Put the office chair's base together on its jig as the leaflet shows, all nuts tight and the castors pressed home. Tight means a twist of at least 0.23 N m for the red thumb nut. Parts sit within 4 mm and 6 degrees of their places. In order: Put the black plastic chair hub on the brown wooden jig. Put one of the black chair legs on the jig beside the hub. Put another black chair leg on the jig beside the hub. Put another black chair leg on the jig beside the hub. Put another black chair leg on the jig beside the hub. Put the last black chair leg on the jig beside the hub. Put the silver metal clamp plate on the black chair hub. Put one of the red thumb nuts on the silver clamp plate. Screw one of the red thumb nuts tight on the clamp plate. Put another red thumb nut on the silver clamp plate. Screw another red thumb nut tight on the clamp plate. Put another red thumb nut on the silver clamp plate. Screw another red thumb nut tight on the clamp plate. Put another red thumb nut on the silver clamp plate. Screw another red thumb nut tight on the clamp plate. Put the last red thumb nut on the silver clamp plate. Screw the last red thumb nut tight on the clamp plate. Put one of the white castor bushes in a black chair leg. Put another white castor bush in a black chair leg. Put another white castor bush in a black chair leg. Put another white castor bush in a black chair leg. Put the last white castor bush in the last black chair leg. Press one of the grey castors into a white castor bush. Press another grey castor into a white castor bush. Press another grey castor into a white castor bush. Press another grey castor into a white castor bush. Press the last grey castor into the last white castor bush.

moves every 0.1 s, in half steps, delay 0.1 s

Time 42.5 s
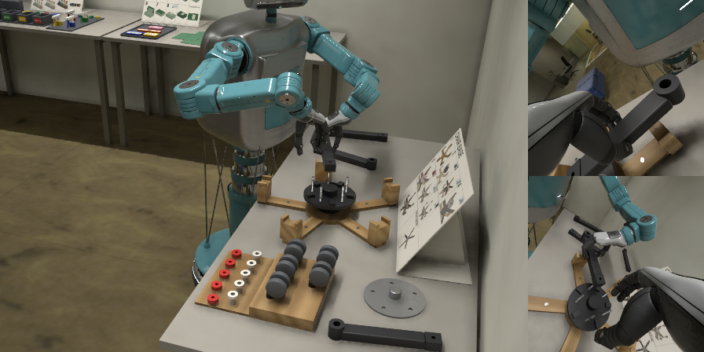C526 R536666639500600500576500564060t515509625i524584626m506584626e454634643 L553693694499600498600501499028t516476624i524433625m506433625e586650761

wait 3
L500504500500502500500
L500508500e502494498
L500508498e502490498
L502504498e504490497
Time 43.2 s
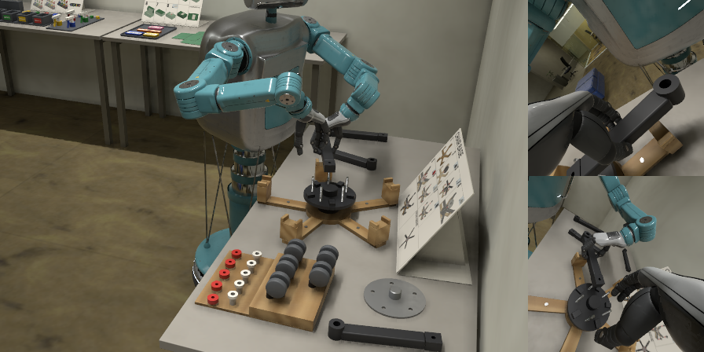C526 R536666639500600500576500564060t515509625i524584626m506584626e454634643 L553694694499600498600501498028t516476624i524433625m506433625e586650760

L500502498e502492498
L500502500e504492499
L500504500e504492499
L500508500e502494500
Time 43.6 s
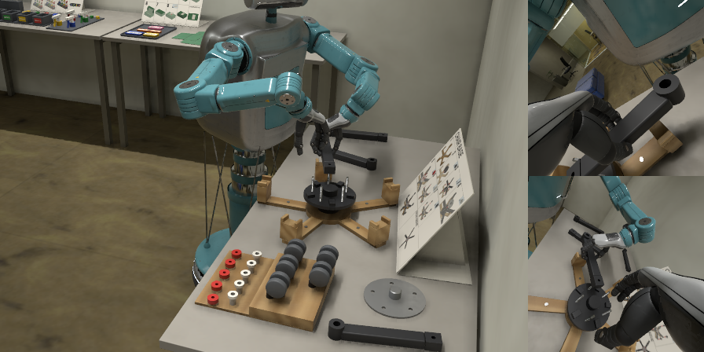C526 R536666639500600500576500564060t515509625i524584626m506584626e454634643 L553695694499600498600501498028t516476624i524433625m506433625e587648760

Lt502471491
hold
hold
L500488500
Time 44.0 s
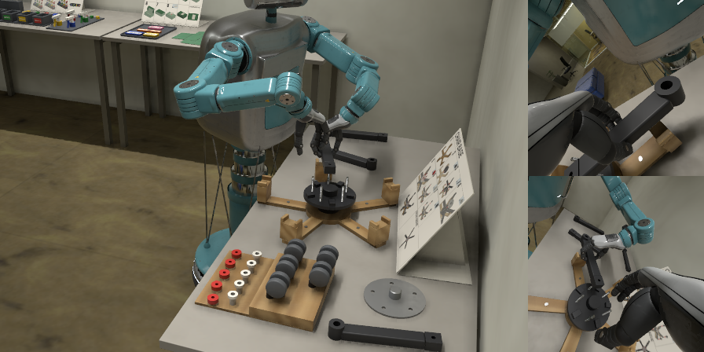C526 R535666639500600500576500564060t515509625i524584626m506584626e454634643 L553696694499600498600501498028t516476625i524433625m506433625e587647760

L498480500e506482499
L498484500
L500494500
hold
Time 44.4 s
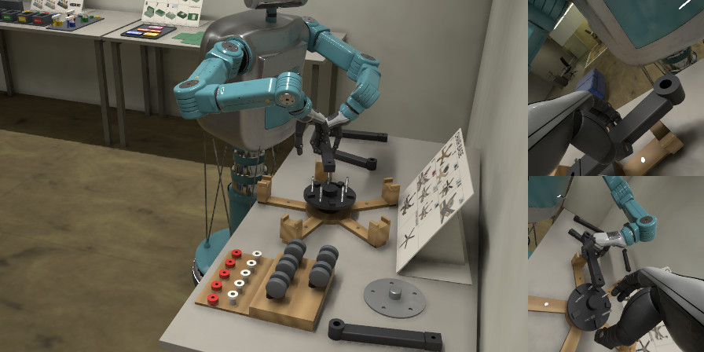C526 R535666639500600500576500564060t515509625i524584626m506584626e454634643 L553693694499600498600501498028t516476625i524433625m506433625e588645760

hold
L500498500
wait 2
L500504502
L501506504502500498500e504494501
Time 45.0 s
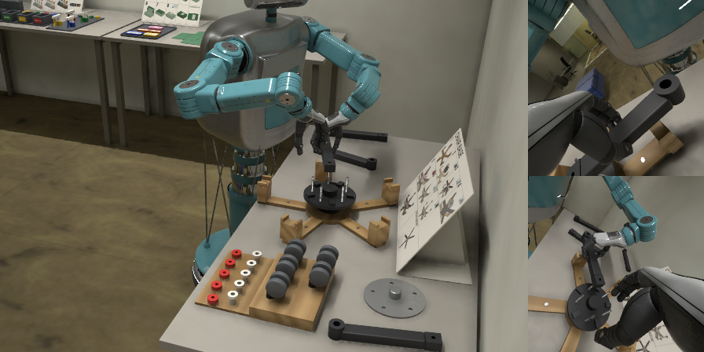C526 R536666639500600500576500564060t515509625i524584626m506584626e454634643 L553693694499600498600501498028t516476625i524433625m506433625e588645760

L503506504e504488501
Le504488499
L500502500
L500504500
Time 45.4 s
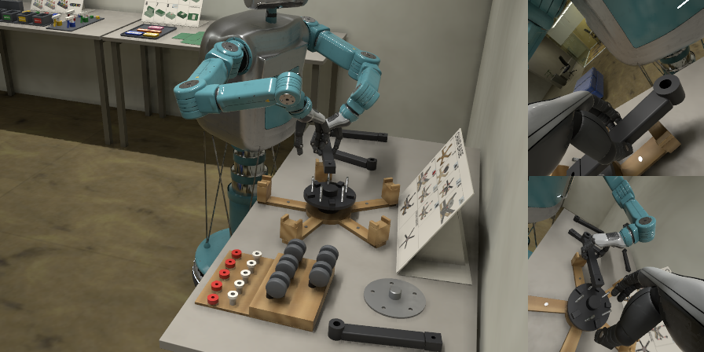C526 R536666639500600500576500564060t515509625i524584626m506584626e454634643 L554694694500600499600500498028t516476625i524433625m506433625e589643760

L500506500
L500508500
hold
hold
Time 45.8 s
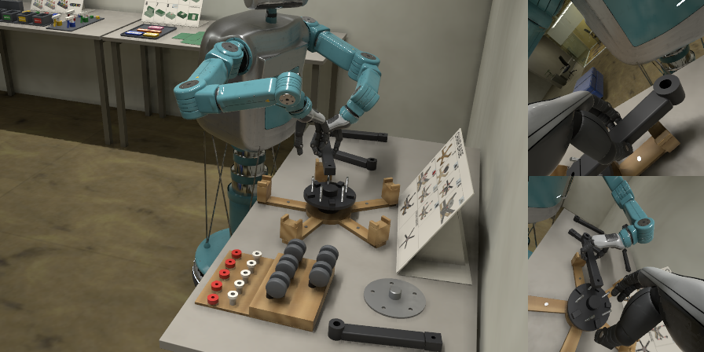C526 R536666639500600500576500564060t515509625i524584626m506584626e454634643 L554696694500600499600500498028t516476625i524433625m506433625e588644760

Lt501471490
hold
L500500500
L500506500
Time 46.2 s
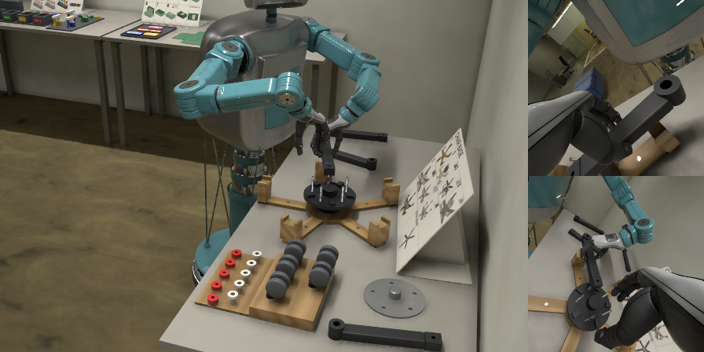C526 R536666639500600500576500564060t515509625i524584626m506584626e454634643 L554696694500600499600500498028t516476625i524433625m506433626e588644760

L500512498502500500500
L500518498
L498522498
L498524500
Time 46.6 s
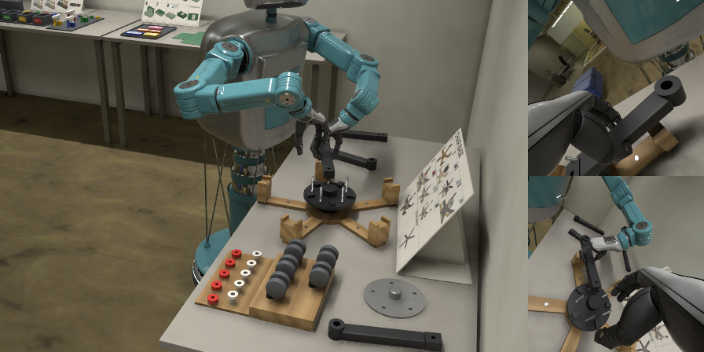C526 R535666639500600500576500564060t515509625i524584626m506584626e454634643 L554699694500600500600500499028t515476625i524433625m506433625e587645759

L500524500
L500524500
L500524500
L500520500
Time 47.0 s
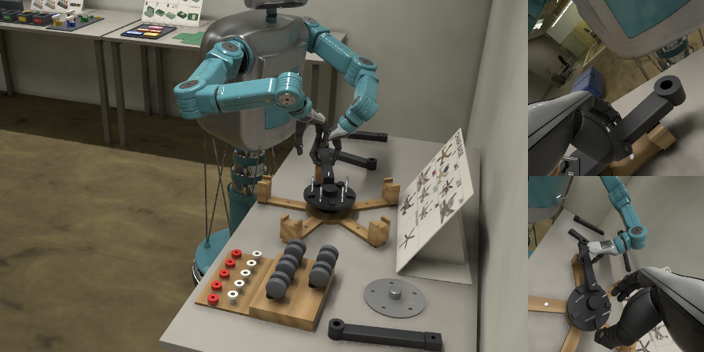C526 R536666639500600500576500564060t515509625i524584626m506584626e454634643 L553704694500600500600500499028t516476625i524433625m506433625e586648759

L500516500498500500500t501478494i498511497m500511496
L500510500t500492498i499504499m500504498
Lt500501500i500499500m500499500
Lt500501500i500499500
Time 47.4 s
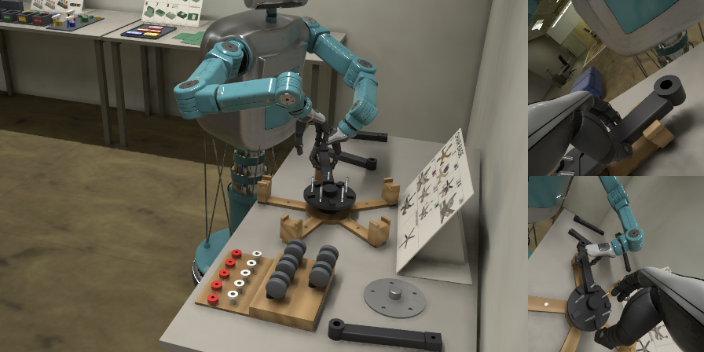C526 R536666639500600500576500564060t515509625i524584626m506584626e454634643 L553707694500600499600500499030t515477625i524432625m506432625e586650760

Lt500501500i500498500m500498500
Lt500502500i500498500m500498500
Lt500505500i500494500m500494500
Lt500509500i500490500m500490500
Lt500508500i500490500m500490500
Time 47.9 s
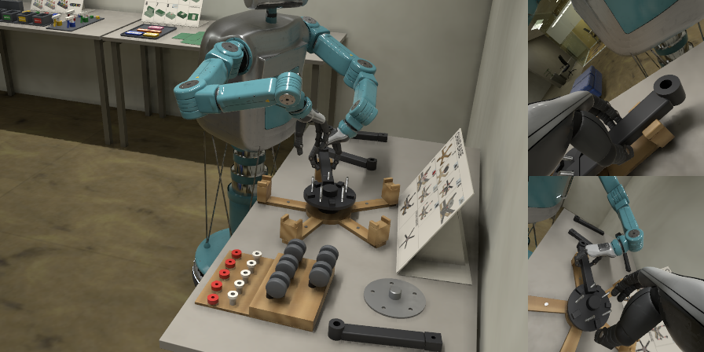C526 R536666639500600500576500564060t515509625i524584626m506584626e454634643 L554707694500600499600500499039t515481625i524427626m506427626e586650760

hold
hold
hold
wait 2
L500470500
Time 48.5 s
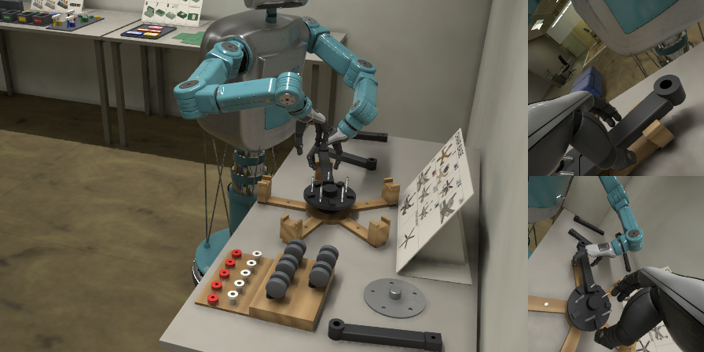C526 R536666639500600500576500564060t515509625i524584626m506584626e454634643 L553707694500600499600500499054t515488625i524419625m506419626e586650760

L505442503500498500500e522466506
L540444515500482500500
L579462528500464500500
L609482538500440502500
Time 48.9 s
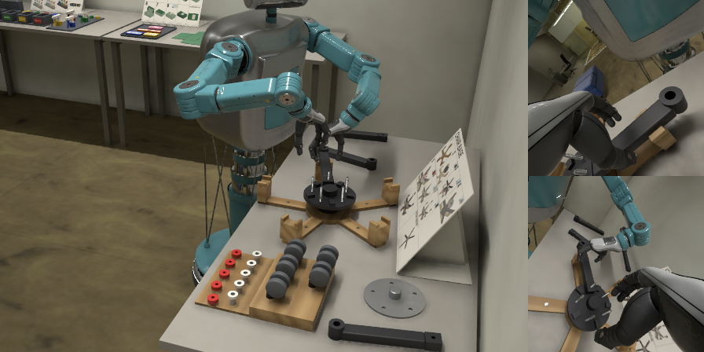C526 R535666639500600500576500564060t515509625i524584626m506584626e454634643 L556699695500600499600500504054t515488625i524419625m506419626e591646762

L620496542500422502500t500501500i500499500m500499500
L622504544500412502500e570494619
L620506542500410500500i500499500
L615506539500408500500
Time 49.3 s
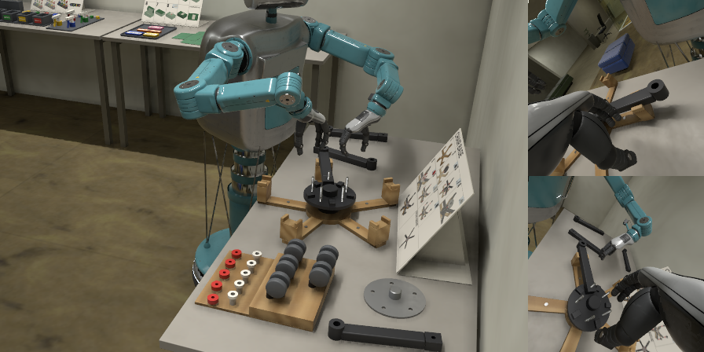C526 R536666639500600500576500564060t515509625i524584626m506584626e454634643 L581697704500600499585500553055t515488625i524418625m506418626e607645785

L609506538500408502500t500501500i500499500m500499500
L605506537500408502500
L604508535500408500500
L606506535500408500500e508480553
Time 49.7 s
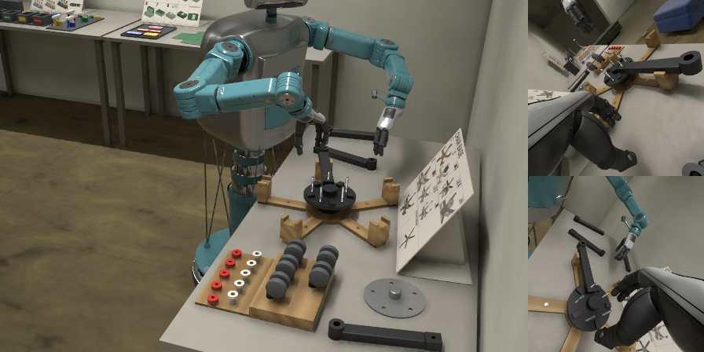C526 R536666639500600500576500564060t515509625i524584626m506584626e454634643 L604698712500600500533500594057t515489625i524417625m506417626e613642805

L609506538500408500500e506484542
L611506538500406500500e501494528
L611510538500406500500e500504512
L615512537500408500500e499508496
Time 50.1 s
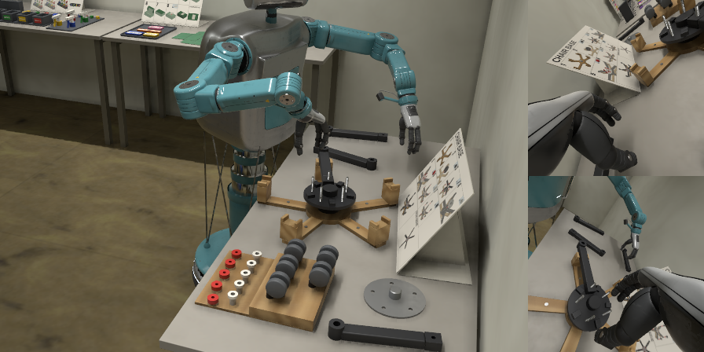C526 R535666639500600500576500564060t515509625i524584626m506584626e454634643 L628699720500600500467500594057t515489625i524417625m506417626e614640814

L617518537502412500500e497512484
L608518534502422500500e497512472
L594520531500434500500e496512468
L572530527500450500500
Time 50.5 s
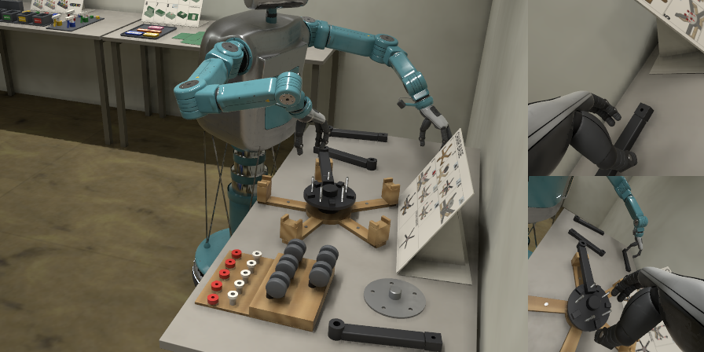C526 R536666639500600500576500564060t515509625i524584626m506584626e454634643 L651702727500600500418500557057t515489625i524417625m506417626e614642812

L551536521502466500500
L525526512502482498500
hold
hold
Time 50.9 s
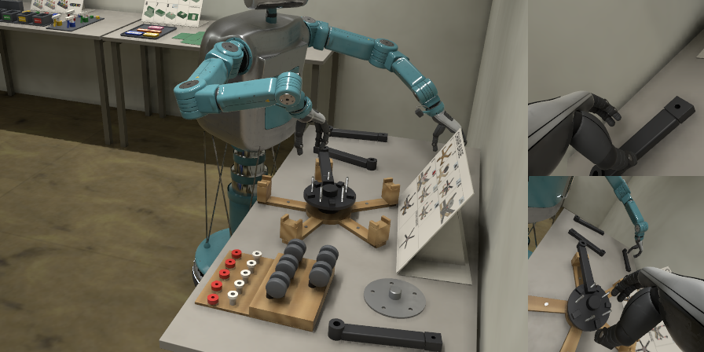C526 R536666639500600500576500564060t515509625i524584626m506584626e454634643 L663708732500600500406500533057t515489625i524417625m506417626e613645807

hold
hold
hold
L500524500
L500548502500500502500
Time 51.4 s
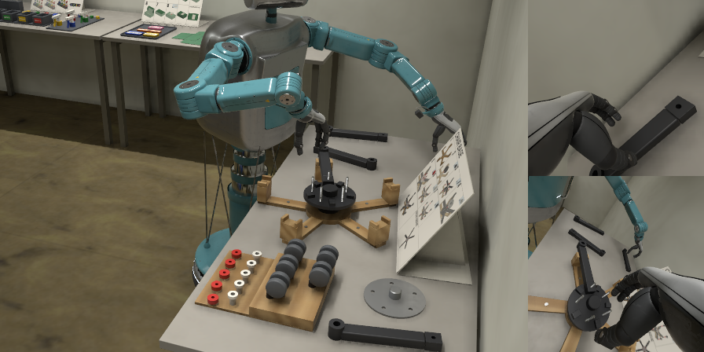C526 R536666639500600500576500564060t515509625i524584626m506584626e454634643 L663708732501600500405501533057t515489625i524417625m506417626e613645807

L501562504
L503558504
L502550502
L502538500
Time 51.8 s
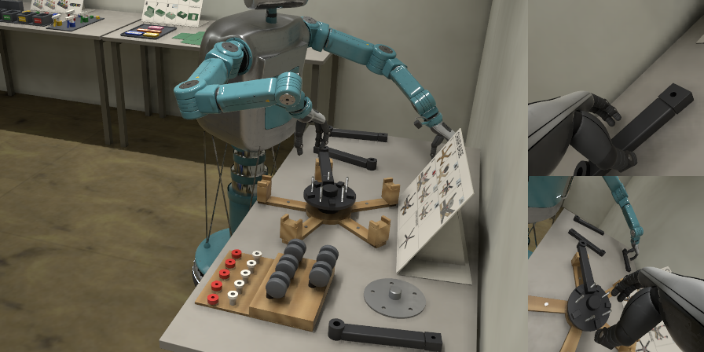C526 R536666639500600500576500564060t515509625i524584626m506584626e454634643 L663718732499600500405499533057t515489625i524417625m506417626e611650805

L500522500
hold
hold
Lt500497500i500503500m500503500
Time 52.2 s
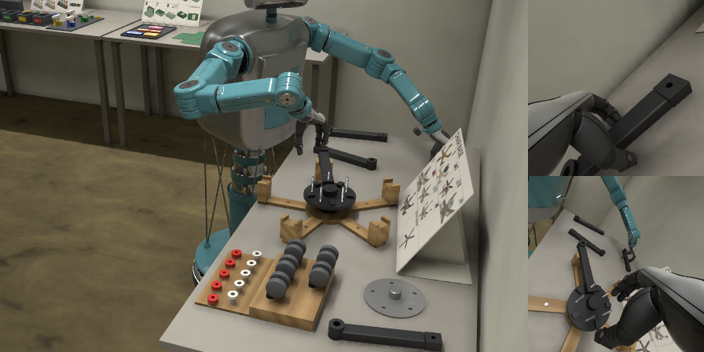C526 R536666639500600500576500564060t515509625i524584626m506584626e454634643 L663724732500600500405500533057t515489625i524417625m506417626e610653803

Lt500495500i500505500m500505500
Li500505500m500505500
Lt500496500i500505500m500506500
Lt500496500i500505500m500506500
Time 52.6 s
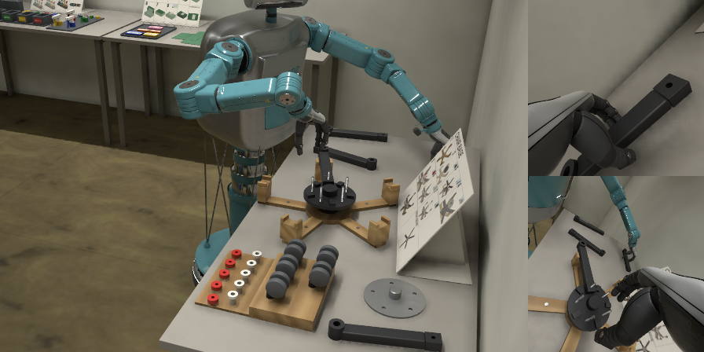C526 R536666639500600500576500564060t515509625i524584626m506584626e454634643 L663724732500600500405500533048t515485625i524422626m506422626e610653803

Lt500496500i500505500m500506500
Lt500496500i500505500m500506500
Lt500495500i500505500m500506500
Lt499495500i500506500m500506500
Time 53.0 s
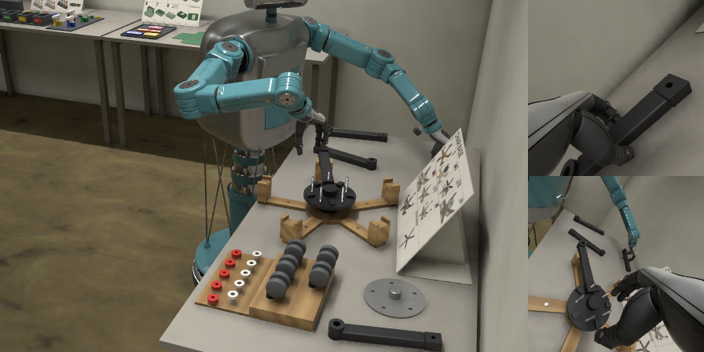C526 R536666639500600500576500564060t515509625i524584626m506584626e454634643 L663724732500600500405500533037t516481625i524428626m506430626e610653803

Lt499495500i500506500m500501500
Lt500499500i500506500
Lt500493498i499503499m500505498
Lt501482495i498508497m500510496
Lt502471491i498512496m499514495
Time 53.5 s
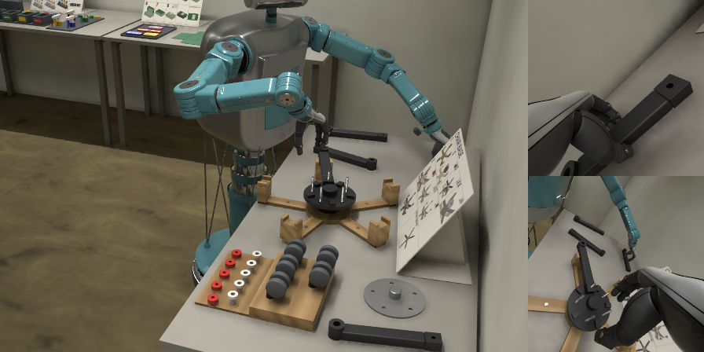C526 R536666639500600500576500564060t515509625i524584626m506584626e454634643 L663724732500600500405500533030t515478625i524433626m507433625e610653803

Lt503470491i498513496m499514495
Li499514496
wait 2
Lt503471490i498514496
L500496498
L495474495e507480503
L483450487500502500500
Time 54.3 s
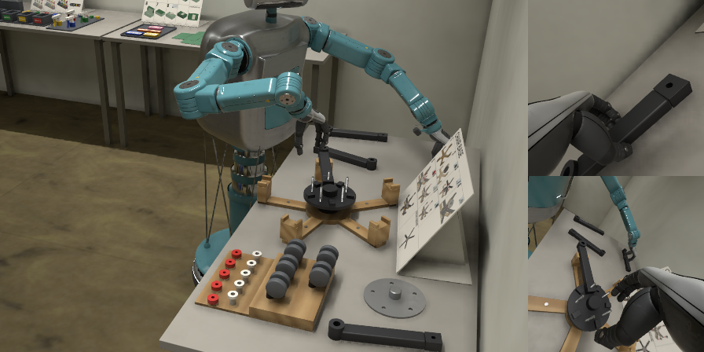C526 R536666639500600500576500564060t515509625i524584626m506584626e454634643 L663724732500600500405500533028t515476624i524433625m506433625e610653803

L461440467500510500500
L438446443502520500500
L422446423502528500500
L414448415500534502500e499476464
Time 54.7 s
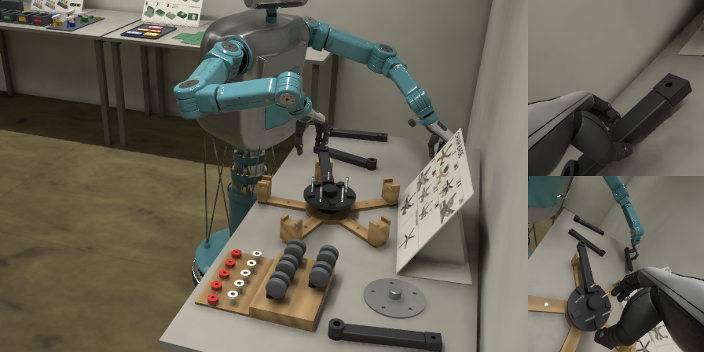C526 R536666639500600500576500564060t515509625i524584626m506584626e454634643 L656714725500600500408500539028t515476624i524433625m506433626e612648803

L410452413500538502500e496476460
L408458416500540500500e493482454
L406462412500540500500e488484449
L407462410498542502500e484484438
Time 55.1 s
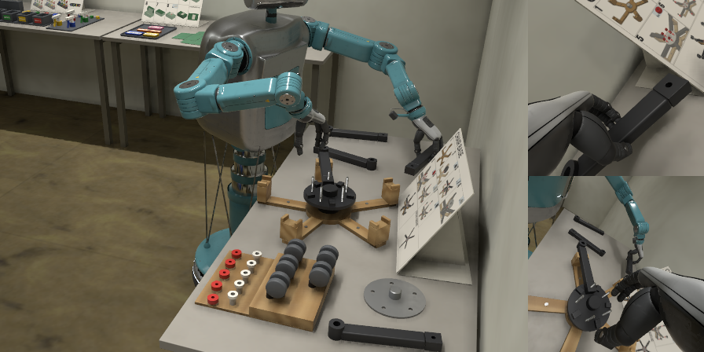C526 R536666639500600500576500564060t515509625i524584626m506584626e454634643 L637704707500600501422500562028t515476624i524433625m506433626e611644795

L407460410498542502500e478486439
L409460409500542500500e471486434
L406462412500540500500e466484429
L406466414500536502500e460484428
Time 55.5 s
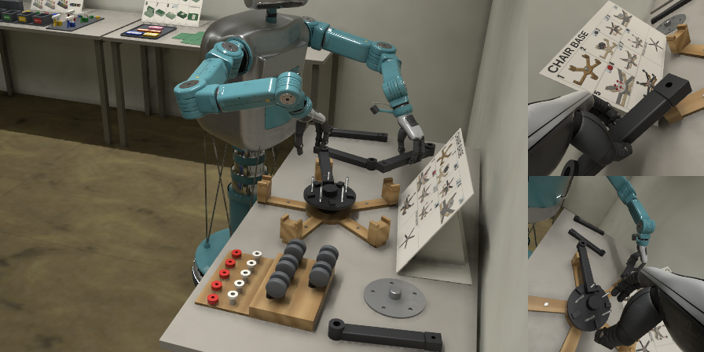C526 R536666639500600500576500564060t515509625i524584626m506584626e454634643 L617696688500600501444499583028t515476624i524433625m506433626e606640782

L414472421498530502500e456488431
L425482429498524500500e453492438
L443498446498518500500
L460514463500512500500
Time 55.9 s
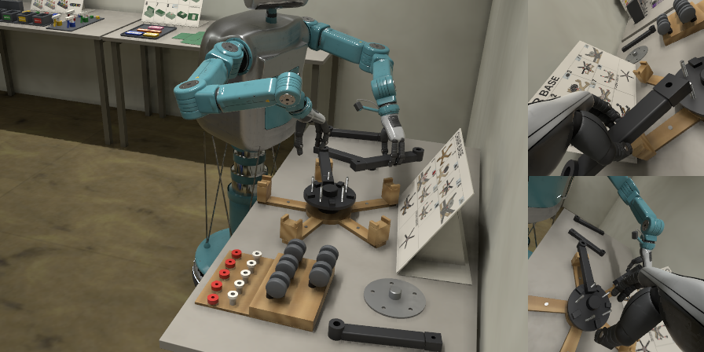C526 R536666639500600500576500564060t515509625i524584626m506584626e454634643 L599690672499600501465499594028t515476624i524433625m506433626e597638767

L480516479500506500500
hold
hold
hold
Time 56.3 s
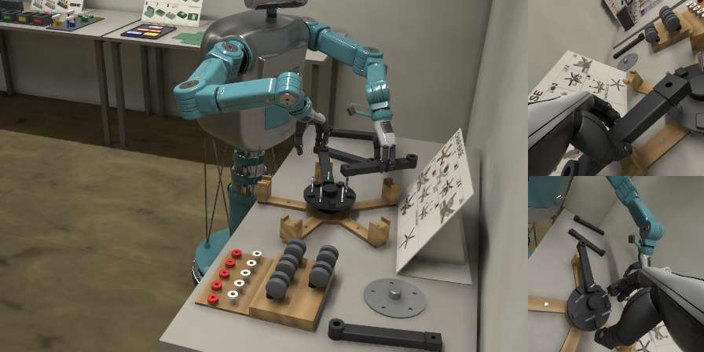C526 R536666639500600500576500564060t515509625i524584626m506584626e454634643 L593693666499600501470499595028t515476624i524433625m506433626e592639762

hold
hold
hold
L500506500498500498500
L498514500
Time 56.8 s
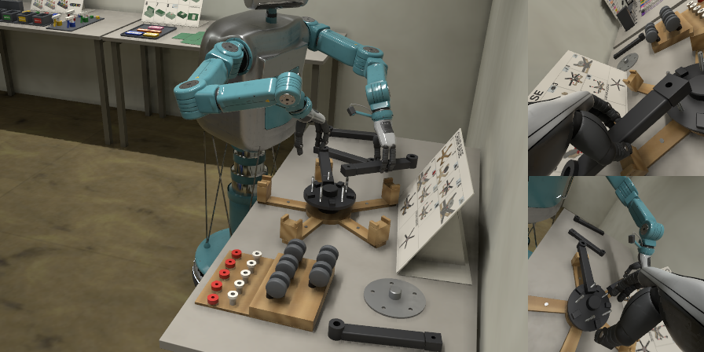C526 R536666639500600500576500564060t515509625i524584626m506584626e454634643 L594693666499600501470499595028t515476624i524433625m506433626e592639762

L498514500498500498500m499515494
L500506500
L500502500
L500502500
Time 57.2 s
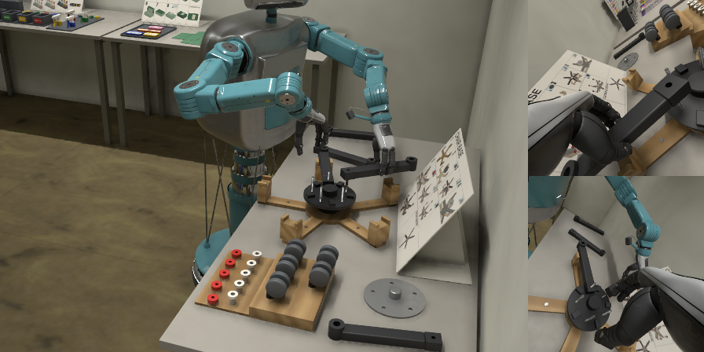C526 R536666639500600500576500564060t515509625i524584626m506584626e454634643 L593695666500600499470501595028t515476624i524433625m506433626e592641762

L500506500
L500508500
hold
hold
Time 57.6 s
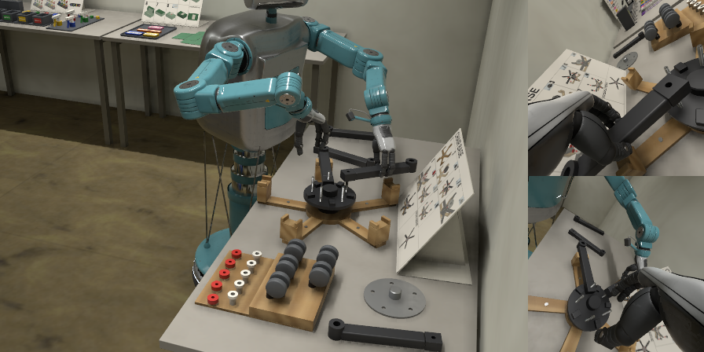C526 R536666639500600500576500564060t515509625i524584626m506584626e454634643 L594697666500600499470501595028t515476624i524433625m506433626e592642762

hold
L500506500
L500514500500502498500
L500520500
L500522498
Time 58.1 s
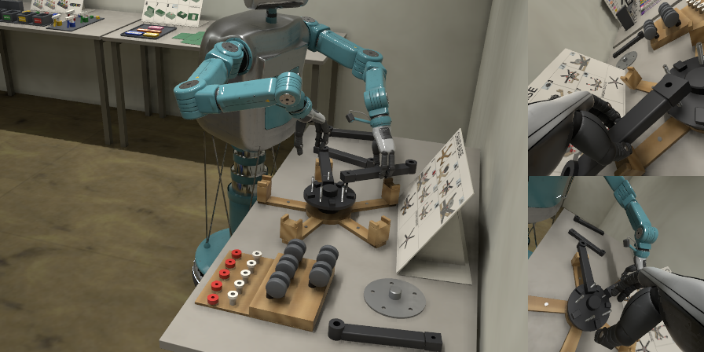C526 R536666639500600500576500564060t515509625i524584626m506584626e454634643 L593698666501600499471501596028t515476624i524433625m506433626e591643762

L500524498
L498526500502500498500
L500526500
L500522500500500500500
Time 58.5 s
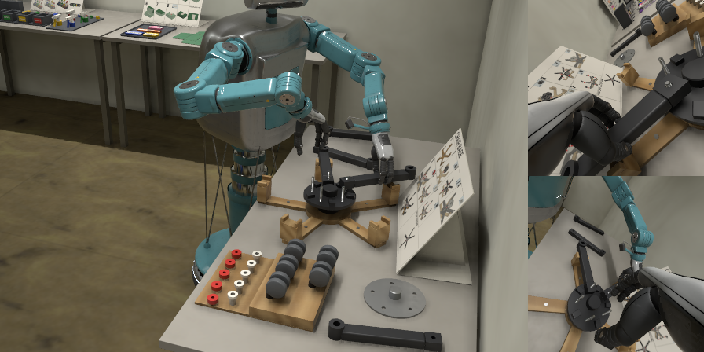C526 R536666639500600500576500564060t515509625i524584626m506584626e454634643 L593704666502600500471501596028t515476624i524433625m506433626e590645762

L500518500498500502500
L502516502499500504500t501479494i498511497m500512496
L502510502t500493499i499504499m500504499
Lt500501500i500499500m500499500
